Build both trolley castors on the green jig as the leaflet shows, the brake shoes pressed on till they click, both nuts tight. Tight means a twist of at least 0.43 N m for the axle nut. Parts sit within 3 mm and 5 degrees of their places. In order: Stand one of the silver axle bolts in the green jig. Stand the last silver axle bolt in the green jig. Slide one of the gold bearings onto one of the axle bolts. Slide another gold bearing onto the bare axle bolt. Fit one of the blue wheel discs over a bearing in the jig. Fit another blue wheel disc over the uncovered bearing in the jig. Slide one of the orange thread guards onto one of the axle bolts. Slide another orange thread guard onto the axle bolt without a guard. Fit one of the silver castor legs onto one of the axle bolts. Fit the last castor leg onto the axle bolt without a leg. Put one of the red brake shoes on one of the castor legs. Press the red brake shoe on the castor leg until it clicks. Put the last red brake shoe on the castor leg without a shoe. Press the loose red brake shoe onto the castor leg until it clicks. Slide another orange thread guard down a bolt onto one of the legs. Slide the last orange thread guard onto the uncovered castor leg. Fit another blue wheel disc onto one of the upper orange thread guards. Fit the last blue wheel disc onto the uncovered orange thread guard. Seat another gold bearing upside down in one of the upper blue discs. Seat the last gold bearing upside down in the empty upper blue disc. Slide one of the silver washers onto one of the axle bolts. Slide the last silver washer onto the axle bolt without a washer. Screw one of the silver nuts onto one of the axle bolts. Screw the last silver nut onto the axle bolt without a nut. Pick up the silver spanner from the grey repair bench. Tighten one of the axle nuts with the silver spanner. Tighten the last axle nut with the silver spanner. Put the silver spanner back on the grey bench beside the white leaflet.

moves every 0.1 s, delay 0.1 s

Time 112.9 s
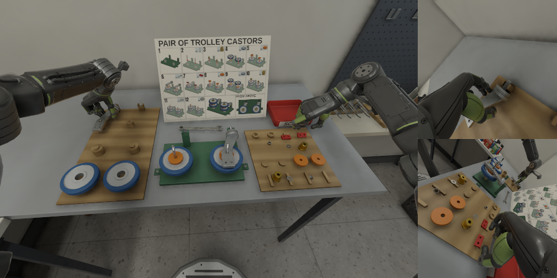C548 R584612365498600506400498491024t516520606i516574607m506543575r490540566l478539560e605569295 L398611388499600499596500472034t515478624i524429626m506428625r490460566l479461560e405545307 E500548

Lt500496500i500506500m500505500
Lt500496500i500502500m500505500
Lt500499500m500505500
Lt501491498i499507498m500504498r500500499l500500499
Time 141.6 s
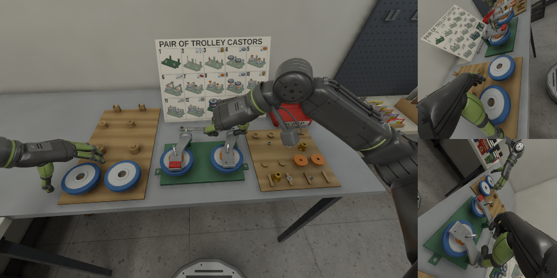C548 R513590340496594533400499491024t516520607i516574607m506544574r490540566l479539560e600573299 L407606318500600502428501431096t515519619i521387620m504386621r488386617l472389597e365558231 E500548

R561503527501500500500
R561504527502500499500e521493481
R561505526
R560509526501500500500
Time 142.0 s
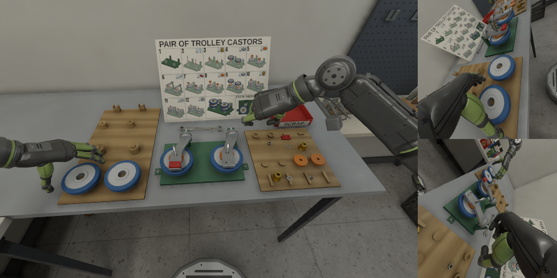C548 R539592352496594535400499491024t516520607i516574607m506544574r490540566l479539560e611571289 L407606318500600502428501431096t515519619i521387620m504386621r488386617l472389597e365558231 E500548

R557519525501500500500
R549532521
R537544515501500499500
R523545509
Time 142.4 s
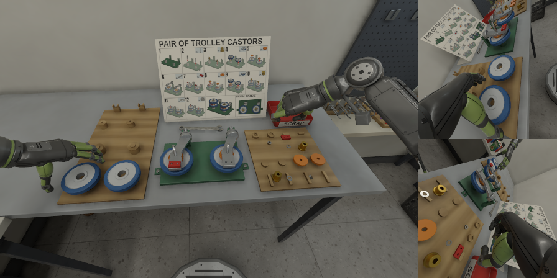C548 R563600363496593536400499491024t516520607i516574607m506544574r490540566l479539560e614572284 L407605318500600502428501431096t515519619i521387620m504386621r488386617l472389597e365558231 E500548

R510535504
R502521501
R500508499501500500500
hold
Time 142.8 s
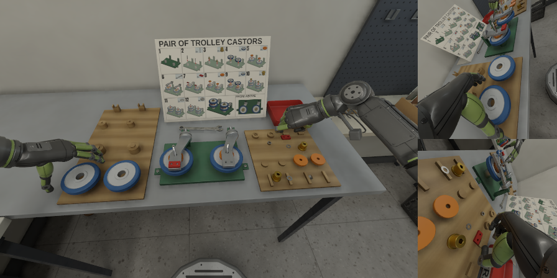C548 R570616365497593536400500491024t516520607i516574607m506544574r490540566l479539560e613578282 L407605318500600502428501431096t515519619i521387620m504386621r488386617l472389597e365558231 E500548

R500498499
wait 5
R500499499
hold
hold
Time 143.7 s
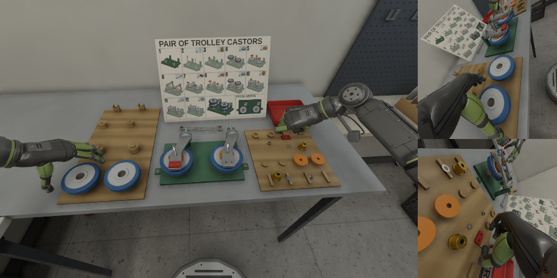C548 R569616365497593537400500491024t516520607i516574607m506544574r490540566l479539560e614578282 L407605318500600502428501431096t515519619i521387620m504386621r488386617l472389597e365558231 E500548

R500506498500501500500
R500512498
R500513498500501500500
R500511499
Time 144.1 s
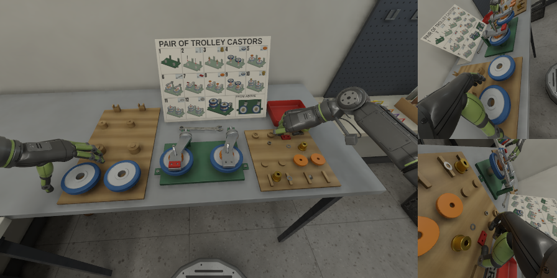C548 R569619365497593537400500492024t516520607i516574607m506544574r490540566l479539560e614579282 L407605318500600502428501431096t515519619i521387620m504386621r488386617l472389597e365558231 E500548

R500507499
hold
hold
Rt500504500i500496501
hold
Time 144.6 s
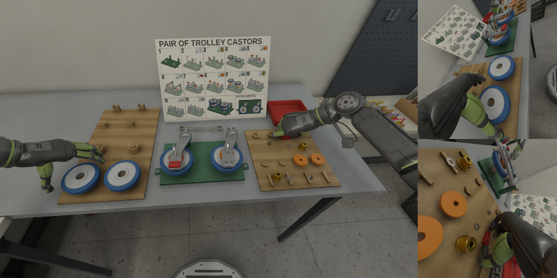C548 R569622365497593537400500493024t516520607i516574607m506544574r490540566l479539560e613580281 L407605318500600502428501431096t515519619i521387620m504386621r488386617l472389597e365558231 E500548

Rt501505500i501495500
Ri501495500
Ri501495500
Rt500498500i500499500
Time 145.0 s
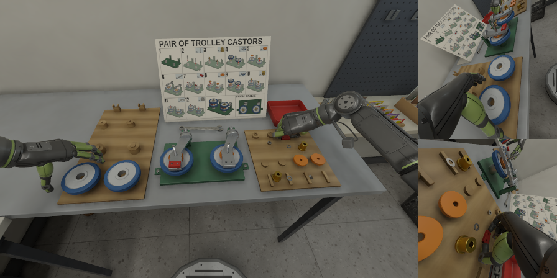C548 R569622365497593537400500493016t517524607i517568608m506544574r490540566l479539560e613580281 L407605318500600502428501431096t515519619i521387620m504386621r488386617l472389597e365558231 E500548

Rt499501499i500498499m500500498r500500498l500500498
Rt500503498i501497498m500500497r500500497
Rm500500497r500500497l501500497
Rt501504499i501495499m500500497r500500497
Rt500502500i500496500m500500497r500500497l501501497
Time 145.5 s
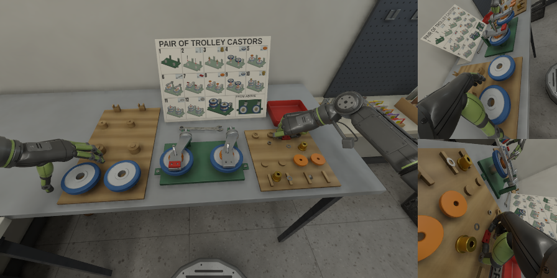C548 R569622365497593537400500493016t517525606i518568607m506544572r490540564l479539558e613580281 L407605318500600502428501431096t515519619i521387620m504386621r488386617l472389597e365558231 E500548

Rt500501500i500497500m500500497r500500497
Rm500500497r500501498l500501498
R500499499t500502499i500496499
R497493498t500503499m500500498r499501499e503494500
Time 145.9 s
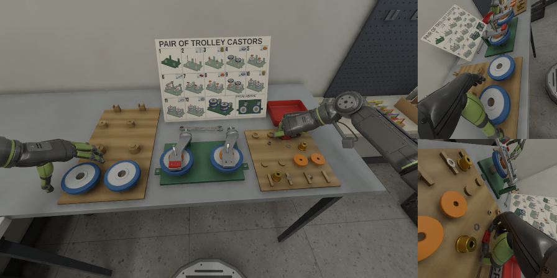C548 R569622365497593537400500493016t517525607i517568608m506544568r490540560l479540554e613580281 L407605318500600502428501431096t515519619i521387620m504386621r488386617l472389597e365558231 E500548

R492486494t500502499r499501498l500500499
R479478485t500501499i500497499r500501499
R466474475m500500501l500500501
R458471469r500500501
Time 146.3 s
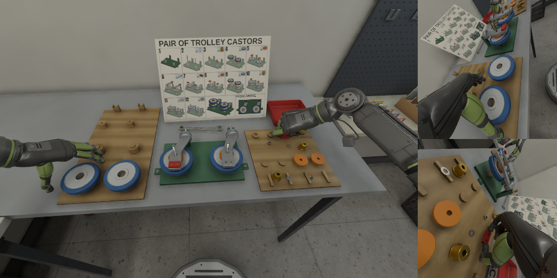C548 R564617362497593537400500493016t517525607i517568608m506544566r490541559l479541553e615578280 L407605318500600501428501431096t515519619i521387620m504386621r488386617l472389597e365558231 E500548

R455470468m500500502
R455470468
R455470467
R455470467
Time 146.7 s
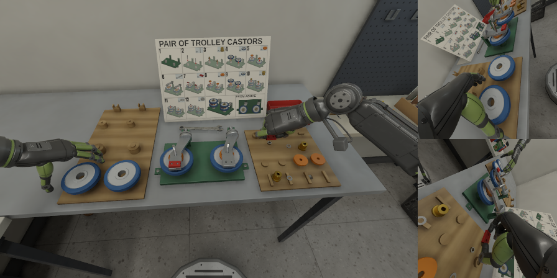C548 R546604349497593537400500493016t517525607i517568608m506544568r490541560l478541555e616575280 L407605318500600502428501431096t515519619i521387620m504386621r488386617l472389597e365558231 E500548

R455470468
R454472467
R455477467
R461494472
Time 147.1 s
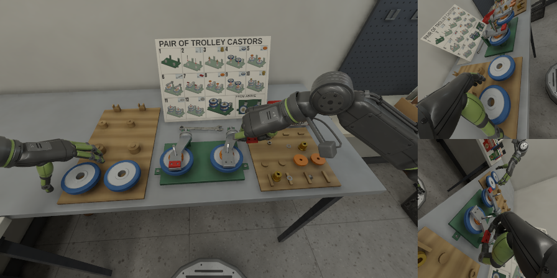C548 R526592335497593537400500493016t517525607i517568608m506544568r490541560l478541555e611573288 L407605318500600502428501431096t515519619i521387620m504386621r488386617l472389597e365558231 E500548

R470511478
R484520486
R495520494
R500514498
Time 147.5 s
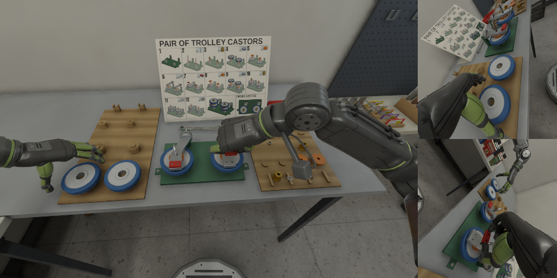C548 R512594325497593537400500492016t517525607i517568608m506544568r490542560l478541555e605576294 L407605318500600501428501431096t515519619i521387620m504386621r488386617l472389597e365558231 E500548

R501506499
R501502500
R500501500
R501501499
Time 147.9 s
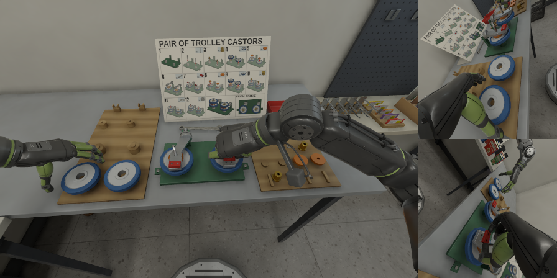C548 R512598325497593537400500492016t517525607i517568608m506544568r490542560l478541555e604578293 L407605318500600502428501431096t515519619i521387620m504386621r488386617l472389597e365558231 E500548

hold
R501500499500501500500
hold
hold
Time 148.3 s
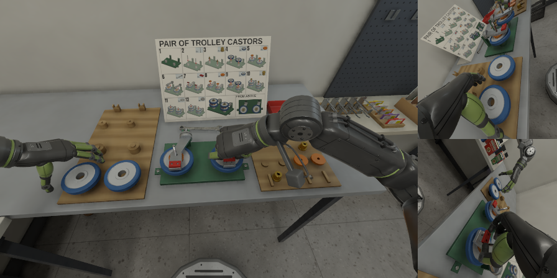C548 R512599325497593537400500493016t517525607i517568608m506544568r490542560l478541555e604579293 L407605318500600502428501431096t515519619i521387620m504386621r488386617l472389597e365558231 E500548

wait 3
R502499500
hold
R502499500
hold
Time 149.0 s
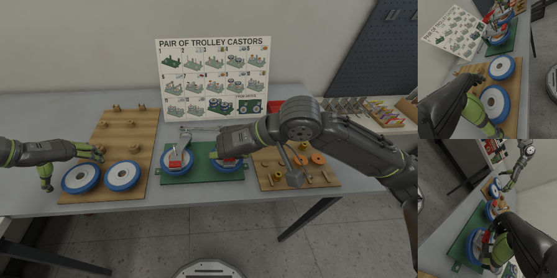C548 R512599325497593537400500493016t517525607i517568608m506544568r490542560l478541555e605579293 L407605318500600502428501431096t515519619i521387620m504386621r488386617l472389597e365558231 E500548

hold
R501500499499499500500
R502501499498498500500
R502502499497498500500
R502502499497499500500
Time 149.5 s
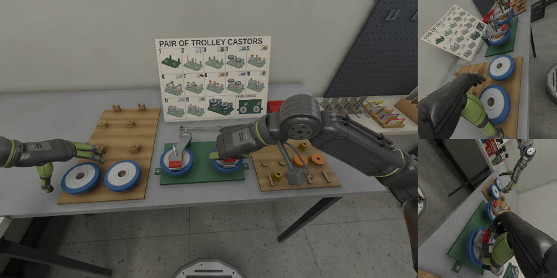C548 R512599325497594535400500491016t517525607i517568608m506544568r490542560l478541555e605579293 L407605318500600502428501431096t515519619i521387620m504386621r488386617l472389597e365558231 E500548

R501502499
R501502499
R501502498
hold
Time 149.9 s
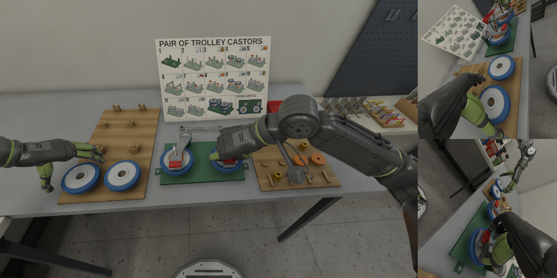C548 R512601325497595533400500491016t517525607i517568608m506544568r490542560l478541555e605579292 L407605318500600502428501431096t515519619i521387620m504386621r488386617l472389597e365558231 E500548

R501500500
R501500501
R501501499
R501501497
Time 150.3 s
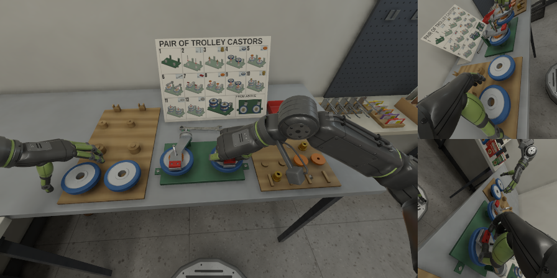C548 R512601325497594533400500491016t517525606i517568608m506544568r490542560l478541555e605579292 L407605318500600502428501431096t515519619i521387620m504386621r488386617l472389597e365558231 E500548

R501501499
R501501500
hold
R501500500
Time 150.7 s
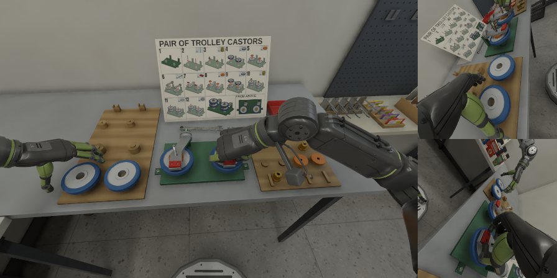C548 R512602325497594533400500491016t517525606i517568608m506544568r490542560l478541555e605580292 L407605318500600502428501431096t515519619i521387620m504386621r488386617l472389597e365558231 E500548

hold
hold
Ri500498499
Rt500501500i500499500
Rt500499500i500501500
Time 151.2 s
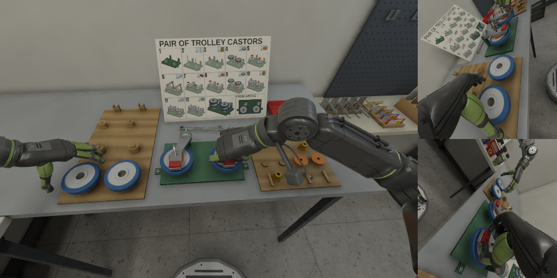C548 R512602325497594533400500491016t517525606i517568608m506544568r490542560l478541555e605580292 L407605318500600502428501431096t515519619i521387620m504386621r488386617l472389597e365558231 E500548

Rt500496501i500503500
Rt499495501i499504500
Rt499497500
Ri500502500m500500503r500500502l500500502
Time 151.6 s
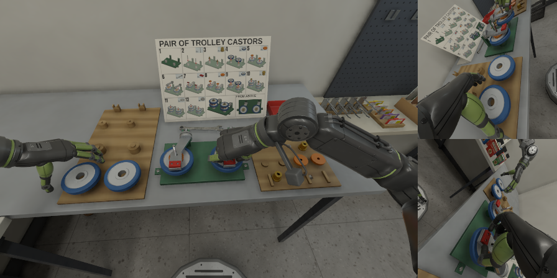C548 R512602325497594533400500491022t517520607i517571608m506544568r490542560l478541555e605580292 L407605318500600502428501431096t515519619i521387620m504386621r488386617l472389597e365558231 E500548

Rm500500504r500499504
Rm500500504r500499505
R501496498m500500503r500499503l500500502
R501493498t501507500i501494500m500500503r500500502l501498503
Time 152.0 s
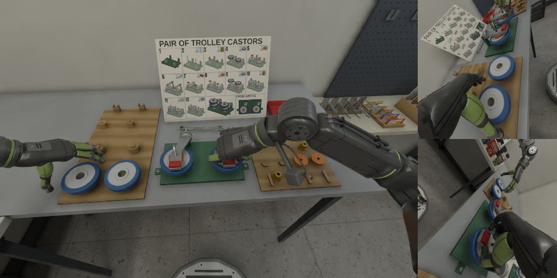C548 R512602325497595533400500491023t516520607i517573608m506544572r490540564l478541557e605580292 L407605318500600502428501431096t515519619i521387620m504386621r488386617l472389597e365558231 E500548

R501494499t501513500i501488500
Ri501488500r500500501
Ri500495500
Rt500503499i500503499
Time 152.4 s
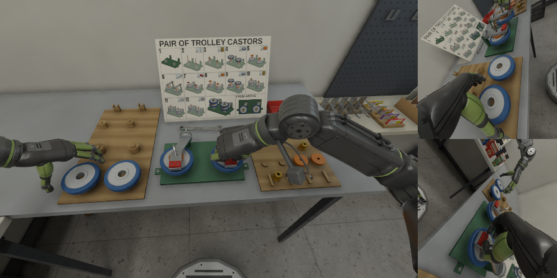C548 R512600325496594533400499491005t517532607i518562608m506544575r490540566l479539559e605579292 L407605318500600502428501431096t515519619i521387620m504386621r488386617l472389597e365558231 E500548

Rt500498499i500498499
Rt500495499i501493499m500500498r500500499l500501499
Rt500497499i501491498m500500497r500500497l501500497
Rm500500497l501500497
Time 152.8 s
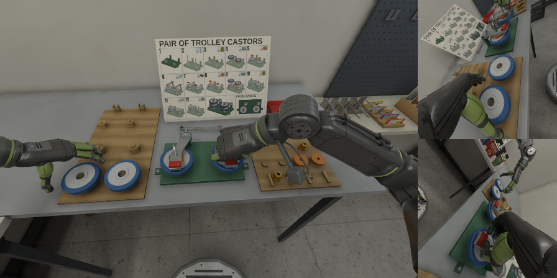C548 R512600325497594533400499491006t517530606i518559607m506544573r490540565l479539559e605579292 L407605318500600502428501431096t515519619i521387620m504386621r488386617l472389597e365558231 E500548

Rt501503499i501495498m500500497r500500497l501500497
Rm500500497r500500497l500500497
Ri500496500m500500497r500500497
Rt500502501i499506502m500499504r500500502l500500502
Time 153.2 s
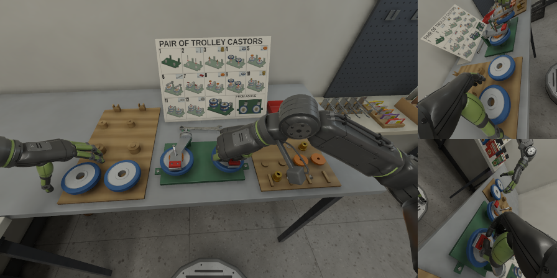C548 R512600325497594533400500491000t518533605i519553606m506544569r490540561l479539555e605579292 L407605318500600502428501431096t515519619i521387620m504386621r488386617l472389597e365558231 E500548

R501501499t499502501i498508503m500499504
R501503499i499506502r500500503e502498499
R501504499t500501501m500501502r500500502l500500502
R501504500r500500502
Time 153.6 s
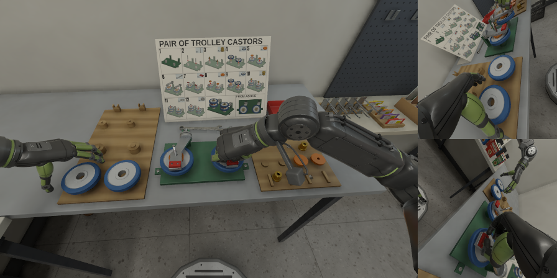C548 R512601325497594533400499491001t517536605i518560608m506543573r490540564l479539557e605579292 L407605318500600502428501431096t515519619i521387620m504386621r488386617l472389597e365558231 E500548

Ri500499499l500500502
hold
Rt500498502
hold
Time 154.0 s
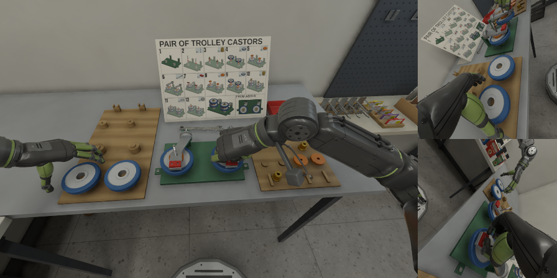C548 R512602325496594533400499491000t518536605i518560608m506543574r490540566l479539559e605579292 L407605318500600502428501431096t515519619i521387620m504386621r488386617l472389597e365558231 E500548

Rt500500501i501496498m500500499l500500499
R501496500t500503499i501494497m500500497r500500497l500500497
R501489500l501500497
R501480500m500500497r500500497
R501472499t500497502i499503502m500500502r500500502l500500502
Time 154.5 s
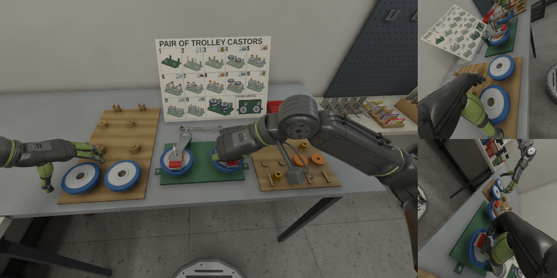C548 R512600325497595533400500491000t518538604i519556606m507543571r491540563l479539557e605578293 L407605318500600502428501431096t515519619i521387620m504386621r488386617l472389597e365558231 E500548

R501470499
R501473499
R501483499m500500502r499500502l500500501
hold
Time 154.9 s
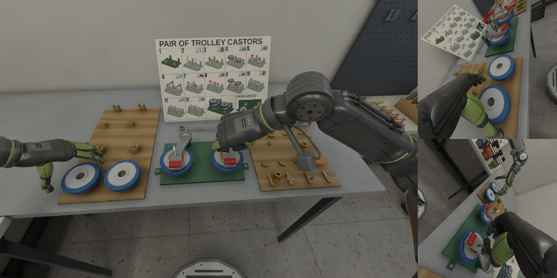C548 R512588325497594533400500491000t518536606i518558608m507543573r491540565l479539559e603572296 L407605318500600502428501431096t515519619i521387620m504386621r488386617l472389597e365558231 E500548

hold
hold
Rt500499502i500501502
Rt500492509i498511511m499500510
Rt500477517i499526517m498514534
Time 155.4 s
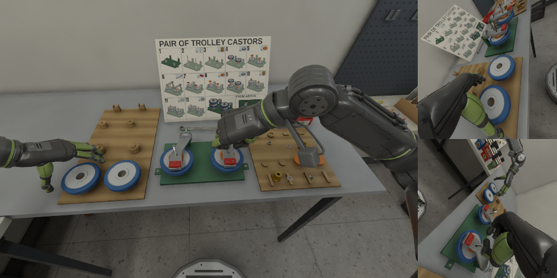C548 R512587325497594533400500491002t517534608i518560610m507543575r490540566l478539559e603571297 L407605318500600502428501431096t515519619i521387620m504386621r488386617l472389597e365558231 E500548

Rt500465515i502538513m497538546
Rt499466507i506532504m500554536
Rt499477500i506517498m502547515
Rt498488498i504506498
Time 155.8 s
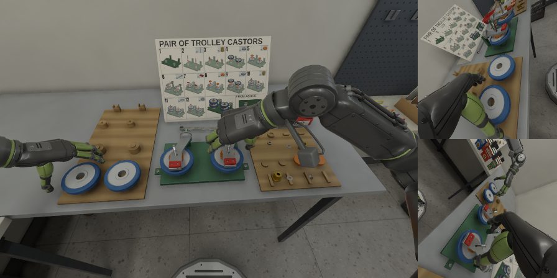C548 R512587325497594533400500491085t517495625i521602625m504588626r490540566l478539559e603571297 L407605318500600502428501431096t515519619i521387620m504386621r488386617l472389597e365558231 E500548

Rm501511499
hold
hold
R509492501499502500500
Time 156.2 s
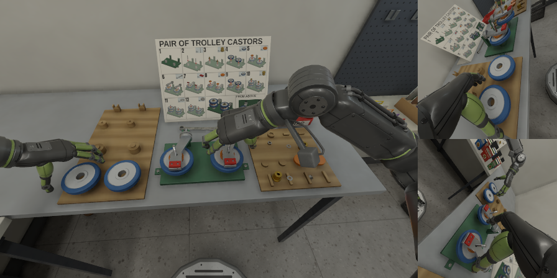C548 R512587325497594533400500491096t515488623i523601626m506606625r490540566l478539559e603571297 L407605318500600502428501431096t515519619i521387620m504386621r488386617l472389597e365558231 E500548

R518487503497506501500t500505501i501497500m500494500
R535493506494511501500t500511501i501491500m500488500
R549504509492516500500t500515501m500488500
R556509511491519501500t500513500i500496498m500488500
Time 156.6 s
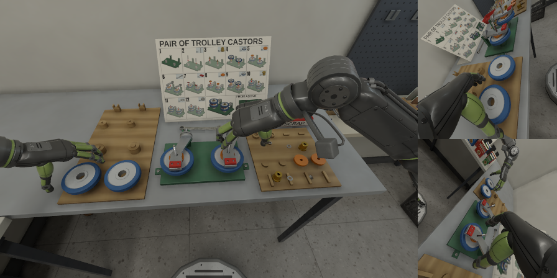C548 R523584327500596527400499503084t515496624i524593627m506597625r490540566l478539559e608569293 L407605318500600502428501431096t515519619i521387620m504386621r488386617l472389597e365558231 E500548

R557511511491520502500t500512500i500493499m500488500
R557511511492519502500t500506500i500491500m500495500
R558512511492519502500t500505500i500496500m500495500
R557514511492519503500t499500500i500501500m500499500
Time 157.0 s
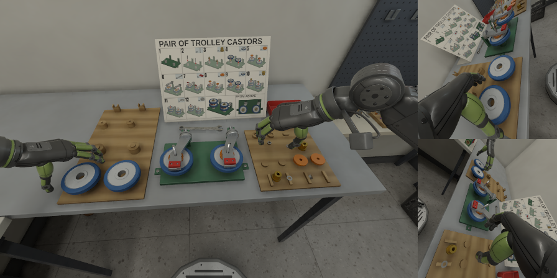C548 R547589331503599514405498532061t515509624i524585626m506586625r490540566l478539559e621568276 L407605318500600502428501431096t515519619i521387620m504386621r488386617l472389597e365558231 E500548

R555518510492519504500t500505500i500499500m500497500r500501499
R547528509494516504500t500501500i500497500r500501500
R537538507495512503500t500503500i500498500m500498500r500500499
R522537504497507501500t500499500i500499500r501500500
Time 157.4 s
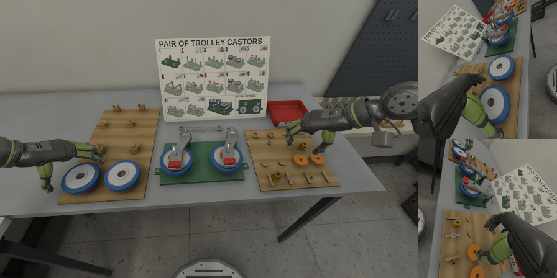C548 R569600335499600502416498555056t515512624i524583626m506583625r490540566l478539559e628564261 L407605318500600502428501431096t515519619i521387620m504386621r488386617l472389597e365558231 E500548

R509528501499503500500i500499500
R502514500
Rm500501500r499500500
hold
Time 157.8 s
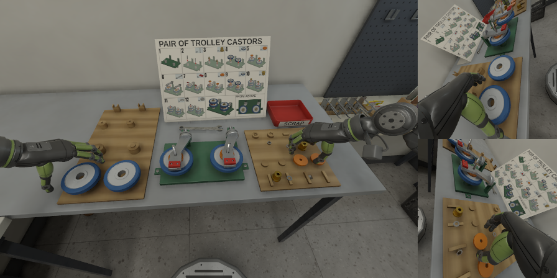C548 R573610336498600500419498559056t515512624i524582626m506582625r490540566l479539559e629565258 L407605318500600502428501431096t515519619i521387620m504386621r488386617l472389597e365558231 E500548

hold
hold
Re501496499
R499500500
hold
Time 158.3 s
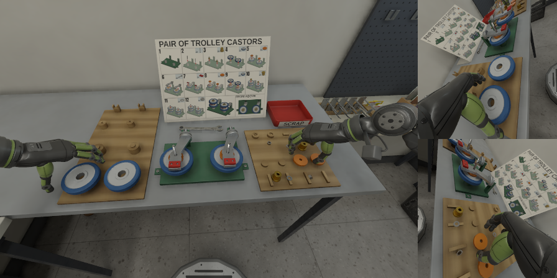C548 R573610336499600501419498559056t515512624i524582626m506583625r490540566l478539559e629565258 L407605318500600502428501431096t515519619i521387620m504386621r488386617l472389597e365558231 E500548

hold
hold
R500506500
R499512500
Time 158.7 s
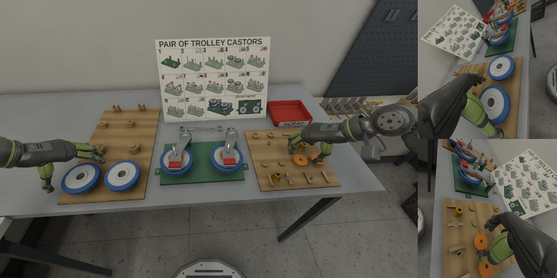C548 R573611336498600501419498559056t515512624i524582626m506583625r490540566l478539559e629565258 L407606318500600502428501431096t515519619i521387620m504386621r488386617l472389597e365558231 E500548

R499514500
R500512500501501500500
R501507500
R500502499500500500500
